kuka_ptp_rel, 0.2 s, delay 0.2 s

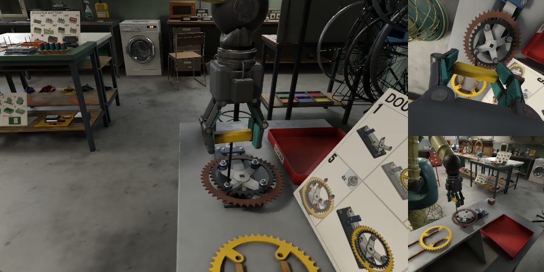R joints 166 -4 -43 120 14 -53 86, 479 -524 1059, -1 -1 -100, 69 -72 0, 79. Torso joints 505. Base. Camera 75 -714 1312, 74 47 -48, 53 -85 0

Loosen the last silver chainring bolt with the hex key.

PTP_REL {A1 0.34, A2 0.47, A3 0.30, A4 -0.01, A5 -0.66, A6 0.29, A7 -20.94}
GRIP(69.0)
